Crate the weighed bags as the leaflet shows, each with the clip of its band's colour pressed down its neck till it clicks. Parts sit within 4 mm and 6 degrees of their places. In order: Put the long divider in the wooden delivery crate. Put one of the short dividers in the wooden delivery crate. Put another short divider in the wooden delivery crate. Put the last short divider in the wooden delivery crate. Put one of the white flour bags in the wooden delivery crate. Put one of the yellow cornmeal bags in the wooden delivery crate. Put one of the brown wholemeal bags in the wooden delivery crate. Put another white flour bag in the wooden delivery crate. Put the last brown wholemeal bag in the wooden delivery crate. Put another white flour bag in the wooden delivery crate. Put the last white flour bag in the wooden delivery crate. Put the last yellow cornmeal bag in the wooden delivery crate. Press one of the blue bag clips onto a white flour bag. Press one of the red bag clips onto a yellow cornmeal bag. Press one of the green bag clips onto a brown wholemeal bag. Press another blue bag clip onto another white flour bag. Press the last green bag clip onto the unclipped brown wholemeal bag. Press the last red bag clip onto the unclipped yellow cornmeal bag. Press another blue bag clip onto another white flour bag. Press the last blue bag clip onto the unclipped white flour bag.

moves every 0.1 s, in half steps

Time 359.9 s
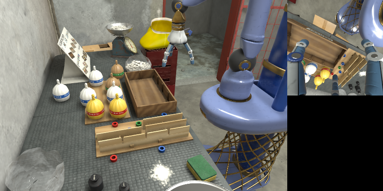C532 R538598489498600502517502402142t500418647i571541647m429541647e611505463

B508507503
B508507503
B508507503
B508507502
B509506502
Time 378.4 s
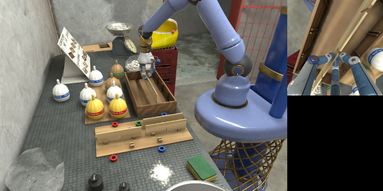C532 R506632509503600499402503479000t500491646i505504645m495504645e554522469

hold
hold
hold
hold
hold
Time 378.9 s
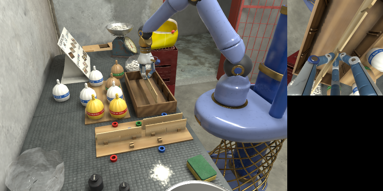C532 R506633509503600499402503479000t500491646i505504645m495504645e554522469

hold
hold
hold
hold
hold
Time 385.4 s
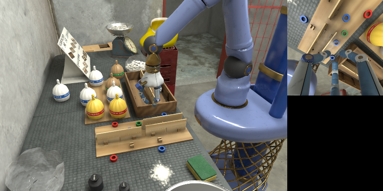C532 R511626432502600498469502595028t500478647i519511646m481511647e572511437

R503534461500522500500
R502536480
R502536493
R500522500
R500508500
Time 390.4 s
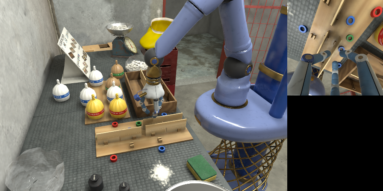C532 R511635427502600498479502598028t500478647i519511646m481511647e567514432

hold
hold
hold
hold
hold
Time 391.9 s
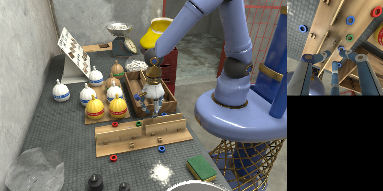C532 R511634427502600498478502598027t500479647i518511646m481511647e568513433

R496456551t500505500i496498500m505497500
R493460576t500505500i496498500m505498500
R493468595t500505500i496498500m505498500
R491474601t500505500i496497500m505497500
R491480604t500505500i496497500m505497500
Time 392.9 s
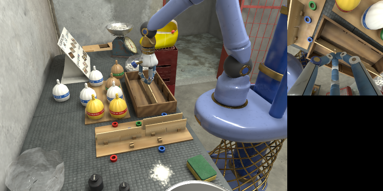C532 R507621476502600497478503598000t500493648i508505647m493504648e566512448

R488500610t500510495i489493493m513492492
R489508608t500518490i480488486m522487485
R490514606t500523486i475485479m527484478
R489518601t500529480i468481470m534480468
R491526583t500526482i470482473m532481471
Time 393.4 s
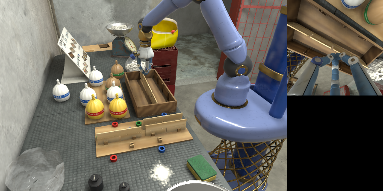C532 R504623504502600497478503598000t500495647i505504647m495504648e554520459

R495532562
R498536535m531481472
R500534516m531481471e480518507
R501522502i470482473
hold
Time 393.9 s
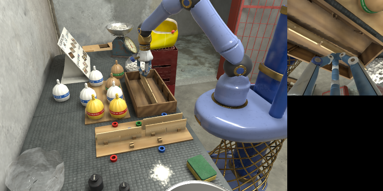C532 R503632513502600498478503598000t500495647i505504647m495504648e547525464

Rt500526481i470482472m532480470
hold
Ri469481471m532480469
Rt500528480i468481469m534479467
hold
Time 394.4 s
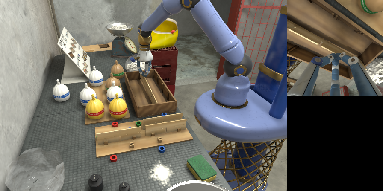C532 R503632513502600498478502598000t500496647i505504647m495504648e548525464

Rt500527480
Ri469481470m533480468
Ri468481470m533479467
R500502500t500528479i468480468m534479466
R503510500
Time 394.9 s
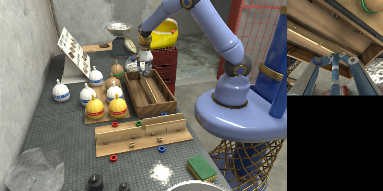C532 R503632513502600498478502598000t500496647i505504647m495504648e547525464

R503520500
R502520499i467480468
R500518497
R502514499
R500514500
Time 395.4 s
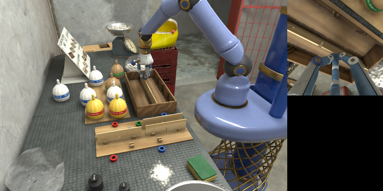C532 R504637513502600498479503598000t500496647i505504647m495504648e546527465

R500512500
R500510500
R500508500
R500506500
R500506500t500529478i467480467m535479465
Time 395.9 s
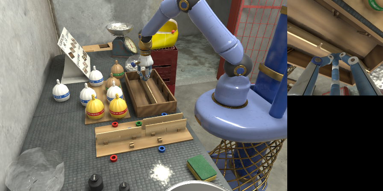C532 R504639513502600498479502598000t500496647i505504647m495504647e545528465

Ri466480466m535479464
R500506500
Rm535478464
hold
hold
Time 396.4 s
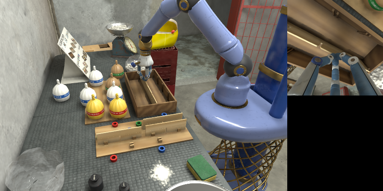C532 R504639513502600498479502598000t500495647i505504647m496504647e545528465

hold
hold
hold
hold
hold
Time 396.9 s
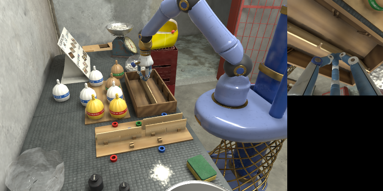C532 R504639513502600498479502598000t500495647i505504647m496504647e545528465

hold
hold
R500504500
R500486500t500525481i470482471m531481470
R502466496t500508492i487492488m513491487
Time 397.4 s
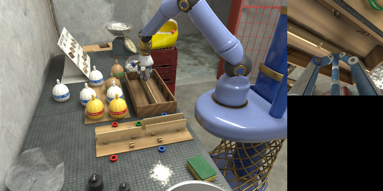C532 R504638513502600498479502598000t500496647i505504647m495504647e545527465

R503452479t500489499i507503498m492503498
R502452459t500483500i514507500m486507499
R504460434
R507466413m490506502
R508472401
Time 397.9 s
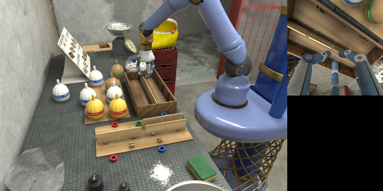C532 R505627500501600498478502598025t500479646i518510646m483510646e555519456

R507478397
R509484393
R510488394
R510490394
R511492392
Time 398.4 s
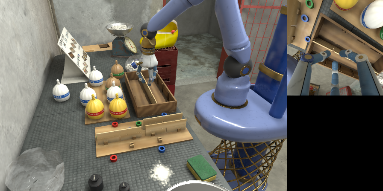C532 R507622472501600498479502598028t500478646i519511646m481511647e567512446

R514496392
R512502393
R510506394
R509510396
R509516399
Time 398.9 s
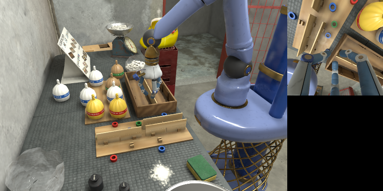C532 R510623443502600499478502598028t500478646i519511646m481511647e573510439

R509524409
R509532430
R507538455
R502538480
R499536496
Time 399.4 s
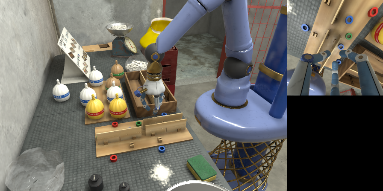C532 R512632427502600498479502598028t500478646i519511646m481511647e570513433

R498522501
hold
hold
hold
hold
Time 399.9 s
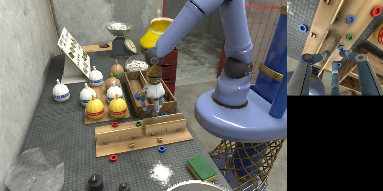C532 R512635427502600498478502598028t500478646i519511646m481511647e568514432

hold
hold
hold
hold
hold
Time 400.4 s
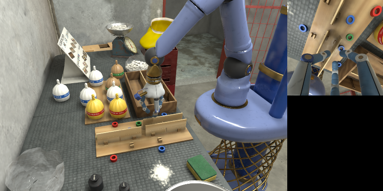C532 R512635427502600498478502598028t500478646i519511646m481511647e568514432

R500524497t500504500i497499500m504498500
R500546497500502500500i496498500
R500546497t500504500m504497500
R502532499500500500500t500504500i496498500m505497500
R502516499t500504500i496498500
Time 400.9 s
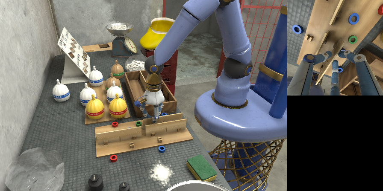C532 R512643426502600498479502598019t500482646i516509646m485508647e562517429

Rt500504500m505498500
R500500500t500504500i496498500m505497500
Rt500504500i496498500m505497500
Rt500504500i496498500m505497499
Rt500499500i496498500m505497499
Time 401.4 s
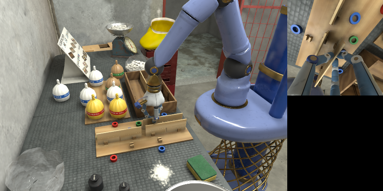C532 R512644426502600498479502598007t500488647i510506647m491506647e562517429

Rt500499500i496497500m505496499
Ri496497500
Ri496497500
Rt500507497i492496495m508495495
Rt500519490i478488483m522487483
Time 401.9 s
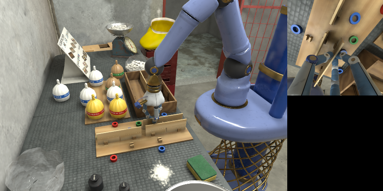C532 R512644426502600498479502598003t500486647i507504647m494503647e562517429

R500498500t500529481i468482468m534481467
R500488500t500530478i466481464m536480462
R500474500t500530479i466481465
R498458501
R498446507m535479463
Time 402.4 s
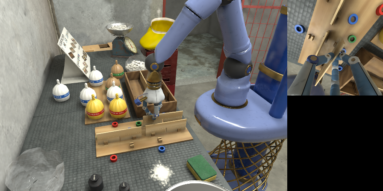C532 R512639427502600498479502598000t500489645i505503645m495503646e565515430

R495444525
R490446550
R484452577
R478458595
R475464604500500497500
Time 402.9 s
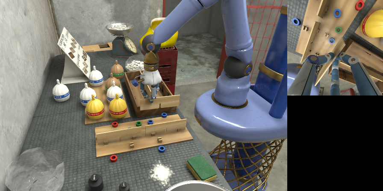C532 R508625442502600498479503598000t500489645i505503645m495503646e571511438

R474468608
R472476607
R472482610
R472484610502500499500
R475484613
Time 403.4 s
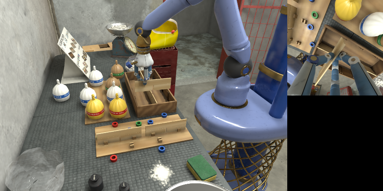C532 R501619471503600497479503598000t500489645i505503645m495503646e563514446

R476486614
R478490610503500500500
R475494610
R475500607t500528480
R477508609502500499500
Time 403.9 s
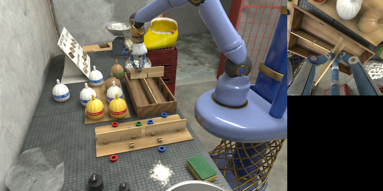C532 R495617500504600498479503598000t500490645i505503645m495503646e551521457

R480516606
R478526589
R481532568
R488536539
R496536517
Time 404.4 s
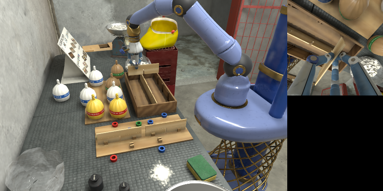C532 R490624521505600498479503598000t500489645i505503645m495503646e541533469

R500520503
hold
R499500498
hold
hold
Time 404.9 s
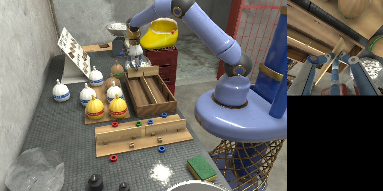C532 R490627522504600498479502598000t500489645i505503645m495503646e540534470

hold
hold
R500498500
hold
hold
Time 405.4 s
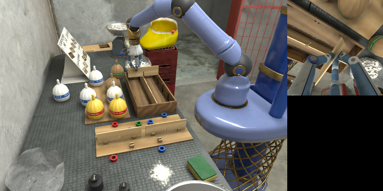C532 R490626522504600498479502598000t500489645i505503645m495503646e540534470

hold
hold
hold
hold
hold
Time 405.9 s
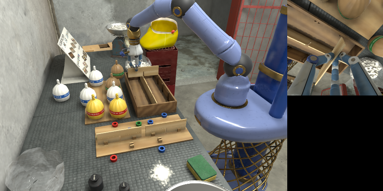C532 R490626522504600498479502598000t500489645i505503645m495503646e540534470

hold
hold
hold
hold
hold
